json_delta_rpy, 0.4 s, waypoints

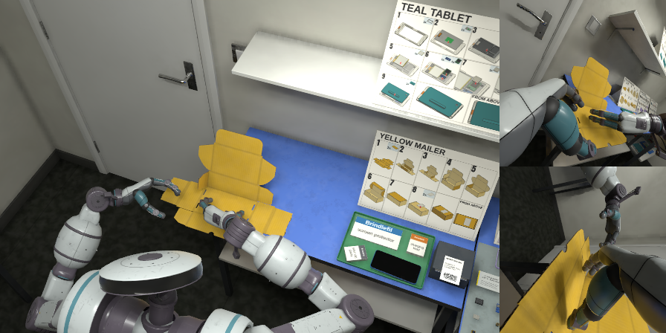R 677 58 831, 78 6 -63, -3 100 6, 104, tips 21 -4 153, 30 120 155, 6 120 155. L 613 250 880, -8 -92 -38, -99 12 -8, 86, tips 21 -5 153, 30 -110 155, 6 -111 155. Base. Camera -277 -493 2487, 56 25 -79, 34 -94 -6

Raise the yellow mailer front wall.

{"right": {"position": {"x": 25.7, "y": -0.2, "z": 2.5}, "rotation": {"roll": -1.3, "pitch": 26.5, "yaw": -1.2}, "grip": 0.88, "thumb": {"thumb_x": 0.5, "thumb_y": -0.5, "thumb_z": 0.0}, "index": {"index_x": -0.1, "index_y": 0.6, "index_z": -0.6}, "middle": {"middle_x": 0.0, "middle_y": 0.2, "middle_z": 0.0}}, "left": {"position": {"x": -38.8, "y": 6.7, "z": -15.3}, "rotation": {"roll": 6.6, "pitch": -22.4, "yaw": -1.5}, "index": {"index_x": 0.0, "index_y": 0.2, "index_z": 0.0}, "middle": {"middle_x": 0.1, "middle_y": 0.2, "middle_z": 0.0}}}
